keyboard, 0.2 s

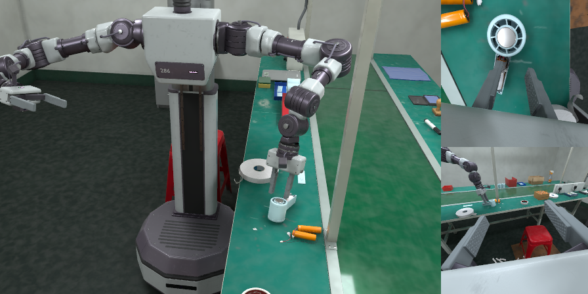R -505 492 1143, 88 7 -47, -44 -27 -86, 104. L 188 763 1076, -15 96 -23, -84 0 55, 40. Camera 1562, 0 48 88, 100 -1 0

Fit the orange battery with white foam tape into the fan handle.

L> a2 f4 s1 i2 l2
